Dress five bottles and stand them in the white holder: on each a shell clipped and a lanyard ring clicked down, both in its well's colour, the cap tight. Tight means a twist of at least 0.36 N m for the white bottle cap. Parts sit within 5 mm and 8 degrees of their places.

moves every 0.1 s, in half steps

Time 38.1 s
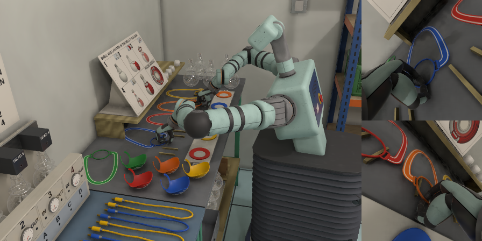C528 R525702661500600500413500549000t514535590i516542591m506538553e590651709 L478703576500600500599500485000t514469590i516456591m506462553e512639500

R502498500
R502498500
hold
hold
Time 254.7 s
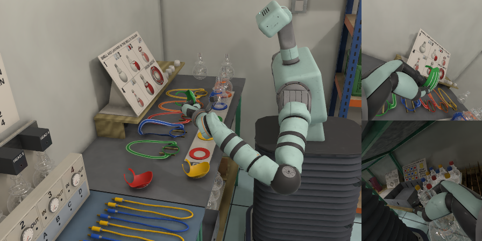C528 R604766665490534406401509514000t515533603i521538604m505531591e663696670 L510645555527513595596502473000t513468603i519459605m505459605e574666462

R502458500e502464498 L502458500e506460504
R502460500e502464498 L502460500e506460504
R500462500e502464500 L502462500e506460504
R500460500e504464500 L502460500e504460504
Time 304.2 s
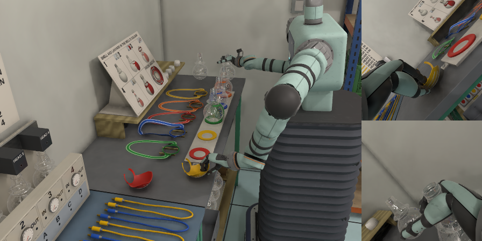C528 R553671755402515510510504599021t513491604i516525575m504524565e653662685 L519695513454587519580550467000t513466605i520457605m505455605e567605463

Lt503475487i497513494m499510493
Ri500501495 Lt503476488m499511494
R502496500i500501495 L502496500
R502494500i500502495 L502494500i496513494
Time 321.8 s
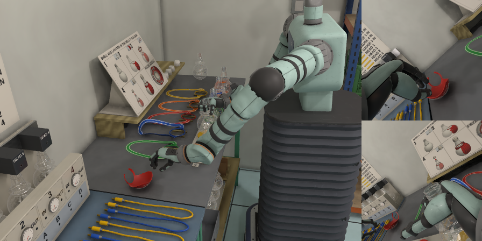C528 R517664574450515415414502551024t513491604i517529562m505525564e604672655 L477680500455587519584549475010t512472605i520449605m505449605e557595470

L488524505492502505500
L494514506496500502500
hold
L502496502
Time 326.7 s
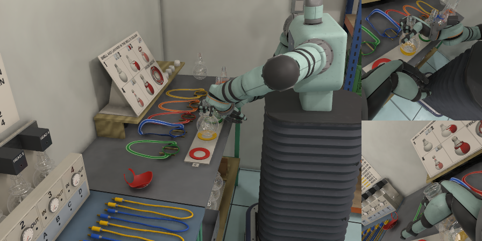C528 R517666574449514415414501551023t513491604i517529562m505525564e605672655 L554659543581555519553444436010t512472605i520449605m505449605e565585466

R502510504
R502506502
R502504502
R504502502
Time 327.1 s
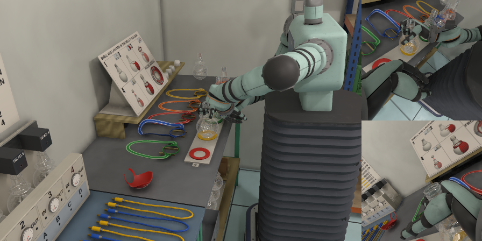C528 R517668575449514415415500552023t513491604i517529562m505525564e607673654 L554659543581555519553444436010t512472605i520449605m505449605e565585466

R504500502
hold
hold
Ri500500498m500500498
R500496502i500500501m500500499
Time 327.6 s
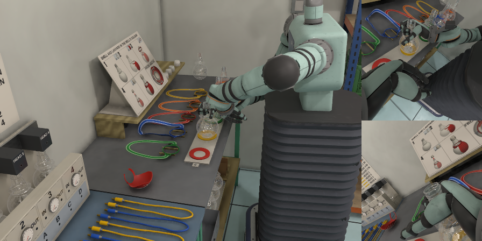C528 R517668575449514415415500552023t513491604i517529562m505525564e607673654 L554659543581555519553444436010t512472605i520449605m505449605e565585466

Rt500499500m500501501
Rt500498499i500501500
Rt500497499i500502500m500502501
Rt500497499i500502503m500503503
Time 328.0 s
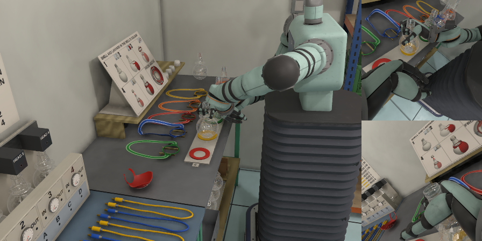C528 R517668575449514415415500552026t513489603i517529564m505526567e607673654 L554659543581555519553444436010t512472605i520449605m505449605e565585466

Rt500499500i501517531m499523527
Ri503545542m500554536
Ri502555534m501565530
Rt500501500i502543512m501538513
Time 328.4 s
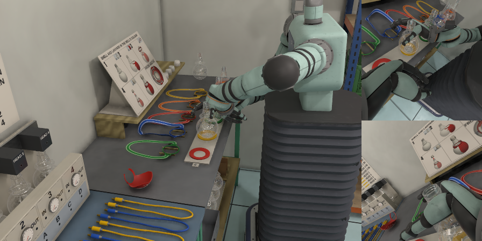C528 R517668575449514415415500552076t513488603i519575607m505579605e607673654 L554659543581555519553444436010t512472605i520449605m505449605e565585466

Ri501519499m501517502
Ri501505498
R504496502i501504499m500503501 Lt500502500i500497500m500497500
R506496506m500502500 Lt500508500i500492500m500492500
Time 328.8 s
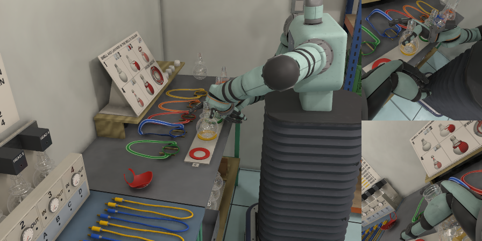C528 R517668575449514415415500552081t513489603i520584606m505587605e607673654 L554659543581555519553444436012t512473605i520448605m505448605e565585466

R507496508i500504499 L500496502500500502500t500509500i500491500m500491500
R509490513e499500516
R509484515 L500498500502500504500
R509474513e503500508 L486498493505502516500
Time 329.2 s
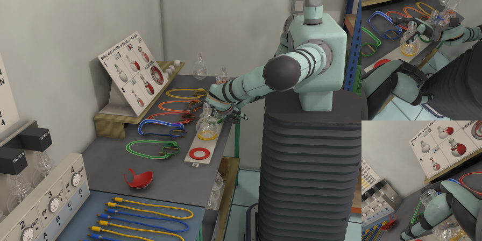C528 R518666577449514415415500552081t513489603i520587605m505587605e607673657 L553659542579558520555447435028t512481605i520440605m505440605e565585465

R507460510t500501501e508502501 L467498482510502531500
R507450508t500502501 L440502466509494541500
R506444506 L417508455509486549500
R506442506 L403514446505478552500
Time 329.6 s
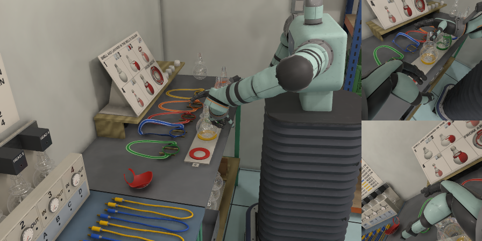C528 R519657579448514415415500552081t513490603i520587605m505587605e607673658 L539660536560576527569468435028t512481605i520440605m505440605e572584462

R506446506e477490509 L398520439503472552500
R501462508502496498500e471486518 L398522437499470552500
R499478510504490492500 L400522436495468552500
R497476516505490488500 L402522434493468552500
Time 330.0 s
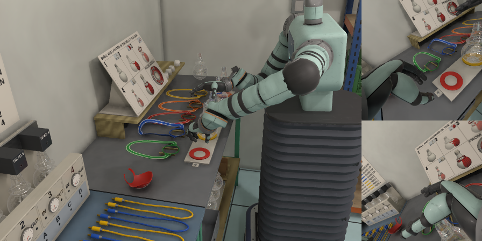C528 R520649580452517414413502549081t513491604i520587605m505587605e601670662 L515666522520591536588499453029t512481605i520440605m505440605e576586460

R495468522507490488500 L404524434491470550500
R496460530505490486500 L408524436491472546500
R496452538503492484500 L411524442489476543500e474540506
R497446546503496482500 L421524449487482541500e471542510
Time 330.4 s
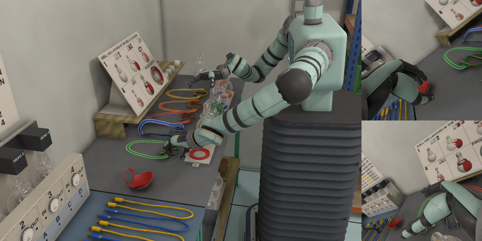C528 R518641586460525412410510543081t513491604i520587605m505587605e593663670 L493672508481594529591528470029t512481605i520440605m505440605e572592460

R499444552503498482500 L431526458486484537500e471546512
R502444558501498482500e467454548 L442528472486490533500e469550516
R504446564501500480500e473450552 L451534483488494529500
R509448573499504480500e483446555 L464532496491496519500
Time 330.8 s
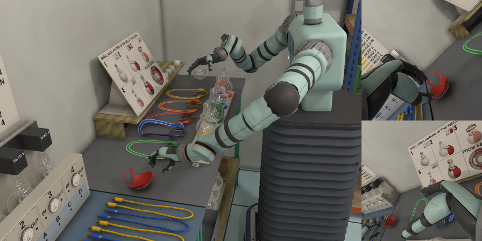C528 R518630599465532412412522543081t513491604i520587605m505587605e586653680 L478679500457588518584547473029t512481605i520440605m505440605e566603463

R515454577499506478500e494448560 L480532505495498510500
R521462583500506476500e508444567 L492518505
R528472592498508474500e525442574
R542488603498512470500e549444581
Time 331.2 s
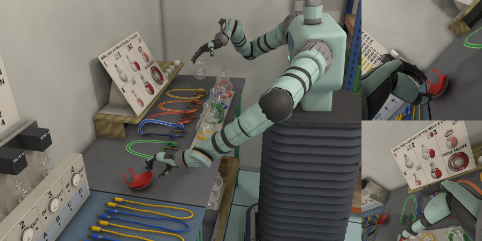C528 R524622620467538414422540548081t513491604i520587605m505587605e588641695 L475684500453587516582550473029t512481605i520440605m505440605e564608466

R551502607498514468500e573446581
R559522606498516468500e595446576 L502496502
R566540600500516468500
R572554591502514468500
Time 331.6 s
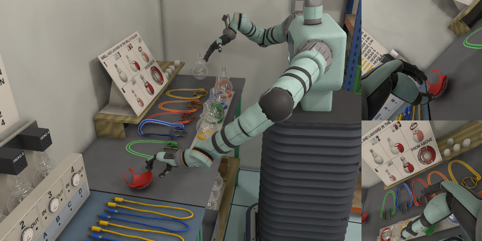C528 R535627641466544417437555555081t513491604i520587605m505587605e609630712 L475684501453587516582550473029t512481605i520440605m505440605e564608466

R573564581502514468500e617478527
R574572573502514470500e612492511
R576578567504514472500e608498501
R576584561506512472500e601504490
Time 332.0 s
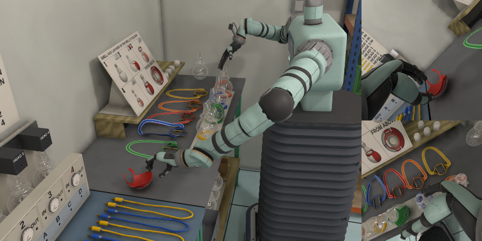C528 R554645659469554422459567562081t513491604i520587605m505587605e635628716 L475684501453587516582550473029t512481605i520440605m505440605e564608466

R577588557508512474500e593508480
R577590551508512474500e588510475
R577592545510512475500e580510473
R578594541511510477500e572510468
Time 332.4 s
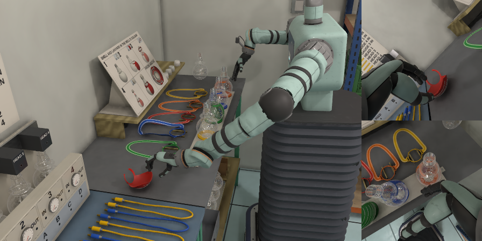C528 R570665670474564427477569569081t513491604i520587605m505587605e655630710 L475684501453587516582550473029t512481605i520440605m505440605e563608466

R578596539511510477500e566510466
R578596535514510475500e558512466
R578596531518510475500e550514465
R580598527519510477500e549524455
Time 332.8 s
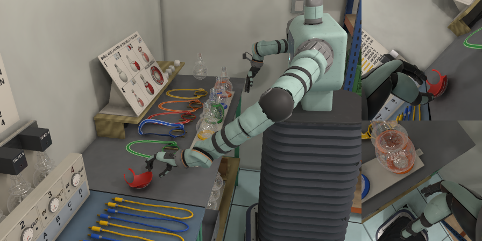C528 R587687678481575436494564577081t513491604i520587605m505587605e669633702 L475684501453587516582550473029t512481605i520440605m505440605e563608466

R581598523521510477500e543532449
R579596519528510476500e533530454
R577594515534510476500e525530455
R569584510537512478500
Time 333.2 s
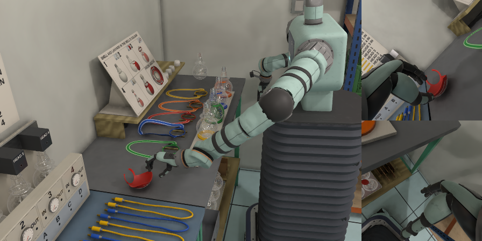C528 R604709682491589455510546588081t513491604i520587605m505587605e677640692 L475684501453587516582550473029t512481605i520440605m505440605e563608466

R560570506539512480500
R546552501539510484500
R534538498537510488500e508546436
R522524495535510492500e507548422
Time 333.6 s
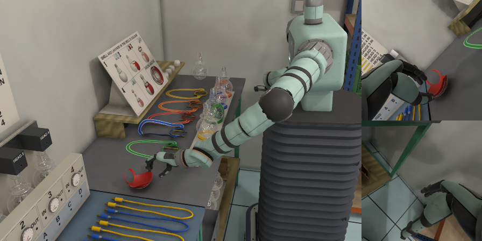C528 R613720684498598481521519596081t513491604i520587605m505587605e679649680 L475684501453587516582550473029t512481605i520440605m505440605e563608466

R514514495532510494500e505544422
R510508495526508496500e500536430
R504504496522506497500e500528440
R502500498
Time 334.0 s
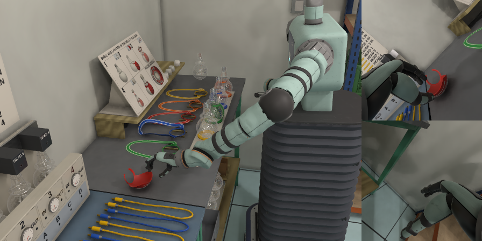C528 R614721683501600500526500596081t513491604i520587605m505587605e680657665 L475684501453587516582550473029t512481605i520440605m505440605e563608466

R502498498504502500500
hold
hold
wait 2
R502500500
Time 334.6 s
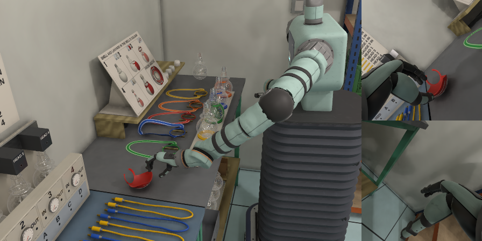C528 R614721683500600500527499596081t513491604i520587605m505587605e680657664 L475684501453587516582550473029t512481605i520440605m505440605e563608466

L500494500
hold
hold
hold
L492514503500502500500
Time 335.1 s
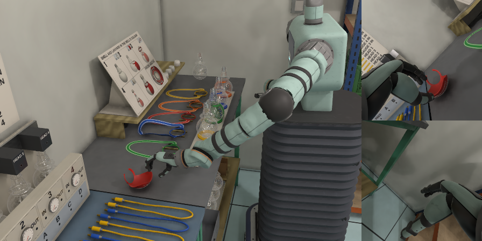C528 R614722683500600500527499596081t513491604i520587605m505587605e680657664 L474684500453587516582550473029t512481605i520440605m505440605e563608466

L482530507
L480532507498504500500
L482528505
L486524503500502502500
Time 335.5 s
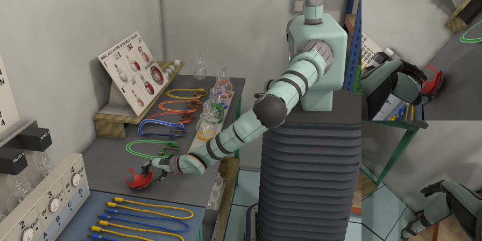C528 R614722683500600500527499596081t513491604i520587605m505587605e680657664 L470691502454587517582549470029t512481605i520440605m505440605e560615470

L488518503
L492514503500500500500
L494508504
L498502502
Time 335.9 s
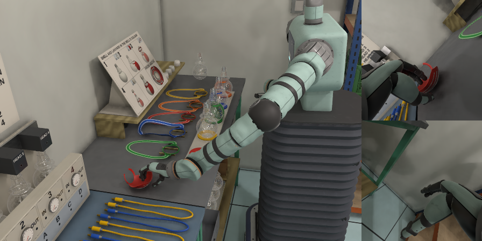C528 R614722683500600500527499596081t513491604i520587605m505587605e680657664 L467695502453587518581550470029t512481605i520440605m505440605e558619473

hold
hold
hold
Lt500493500i500505500m500504500
hold
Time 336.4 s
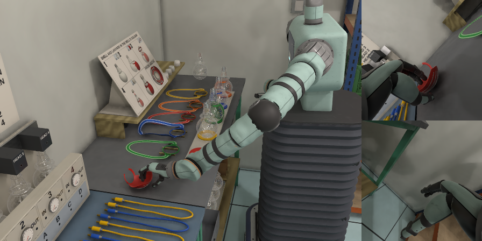C528 R614722683500600500527499596081t513491604i520587605m505587605e680657664 L467695502453587518581550470027t512480605i520441605m505441605e558620473

Lt500493500i500505500m500504500
Lt500494500i500506500m500504500
Lt500495500i500505500m500504500
Lt500495500i500506500m500504500
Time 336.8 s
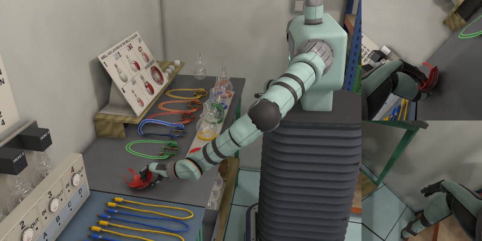C528 R614722683500600500527499596081t513491604i520587605m505587605e680657664 L467695502453587518581550470013t513472605i520448606m505446605e558620473

Lt500495500i500506500m500505500
Lt500495500i500506500m500504500
Lt500495500i500506500m500505500
Lt500495499i500506499m500505500
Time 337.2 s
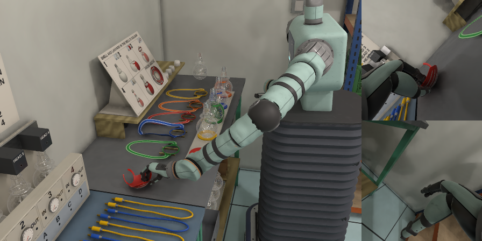C528 R614722683500600500527499596081t513491604i520587605m505587605e680657664 L467695502453587518581550470003t513468605i520454606m505450605e558620473

Lm500505500
Lt500499499i500502499m500505500
Lt501493498i499504499m500502499
Lt502484494i498507497m500504497
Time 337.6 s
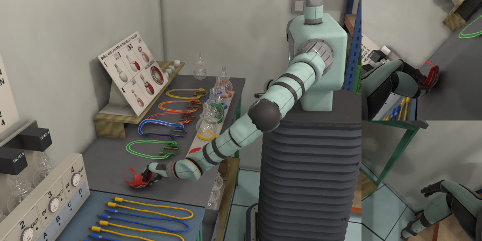C528 R614722683500600500527499596081t513491604i520587605m505587605e680657664 L467695502453587518581550470000t512467605i520456606m505455606e558620473

Lt503476489i497511495m499507494
L502494502t503476489i496512495m499509495
L502492502m499509495
L502488500i496512495m500510495
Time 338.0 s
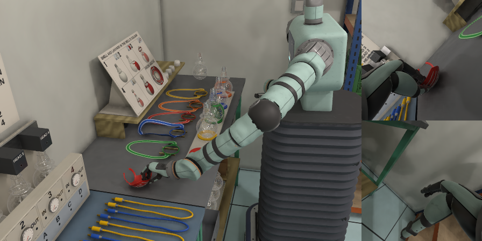C528 R614722683500600500527499596081t513491604i520587605m505587605e680657664 L467695503453587518581550470000t512464604i518456606m504454605e558619473

L502480500t504479490i498514494
L502472502
L500466500
L502462502
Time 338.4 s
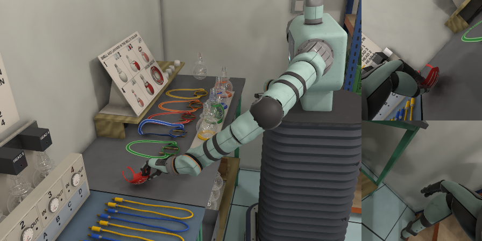C528 R614722683500600500527499596081t513491604i520587605m505587605e680657664 L467690502453587517581550470000t511463604i516456606m506454605e559616471

L502462500
L502468500
L502474502
L502482502
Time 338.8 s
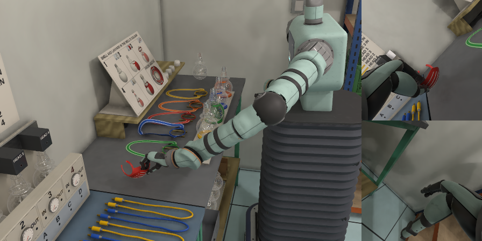C528 R614722683500600500527499596081t513491604i520587605m505587605e680657664 L467684502453587517581550470000t511463604i516456606m506454605e560612469

hold
hold
hold
L504462500502500500500
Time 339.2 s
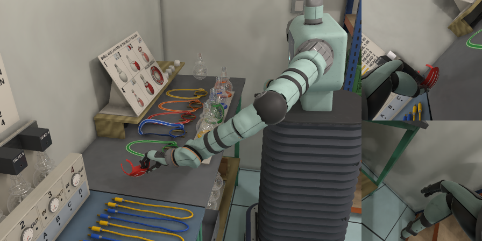C528 R614722683501600500527499596081t513491604i520587605m505587605e680657664 L467682502453587518581550470000t511463604i516456606m506454605e560611469

L512432501506498500500
L546444501512498501500
L578470501514500501500i500515493
L592486502510504501500
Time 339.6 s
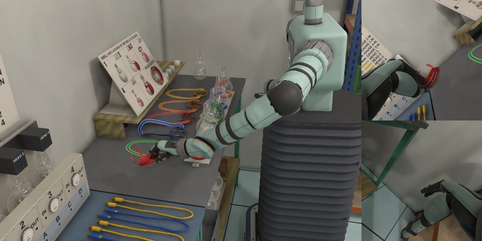C528 R614722683500600500527499596081t513491604i520587605m505587605e680657664 L479672502453585524581552475000t512464604i519456606m506454605e568602463

L596496502506510498500
L598502502504512496500i498510495m498511494
L596506502500514496500i497508496
L596506502498516498500
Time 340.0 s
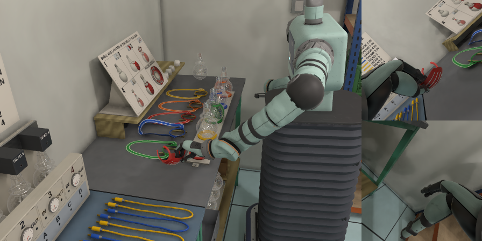C528 R614722683500600500527499596081t513491604i520587605m505587605e680657664 L500673502456585529580551469000t512464604i521457605m506454605e578595457

L596506502496518498500
L596510500494520496500
L596514498494522494500t505479490i497511495
L594516498492522494500
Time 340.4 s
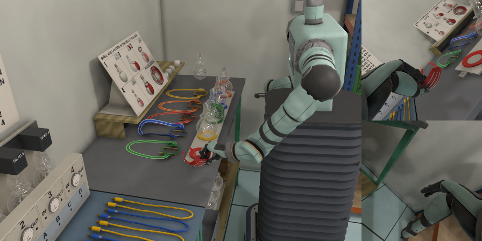C528 R615722683500600500527499596081t513491604i520587605m505587605e680657664 L521676502463588530576547455000t512464604i521457605m506454605e587589455

L592518498488524493500
L590522498486528493500i496509496m498512493
L590530496486528493500
L587538493485530491500
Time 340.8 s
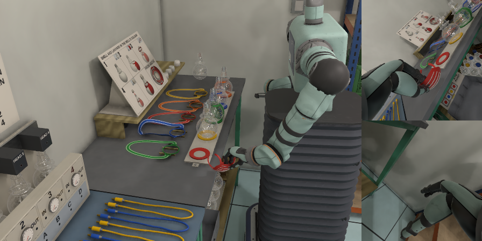C528 R615722683500600500527499596081t513491604i520587605m505587605e680657664 L541682500473592527567538437000t511464604i520456605m505454605e591585455

L583544493481532491500t506479490i497511495m499511494
L577552493479534491500
L571560490479534489500
L561570490477532489500m501509495e482534499
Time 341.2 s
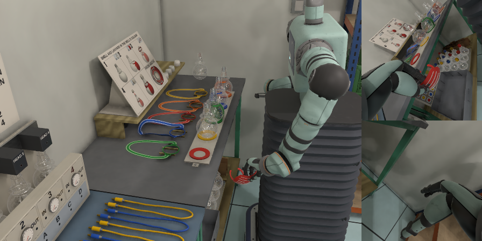C528 R615721683500600500527499596081t513491604i520587605m505587605e680657664 L558695498485597517551522417000t511464604i520456605m504454605e591588454

L553576491477530491500
L545578493477528491500
L539580490477526489500m499511493
L533584492479524489500
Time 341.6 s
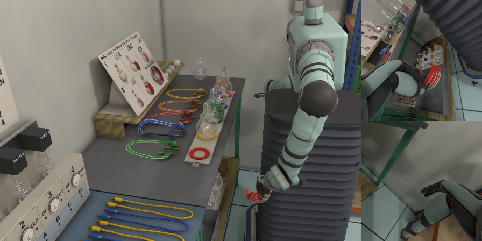C528 R615721683500600500527499596081t513491604i520587605m505587605e680657664 L568714495494600503533504406000t512464604i520456605m507454604e586600454

L528586494481522491500
L524586494480520493500m496512493
L522586493478518493500
L520588495481518491500
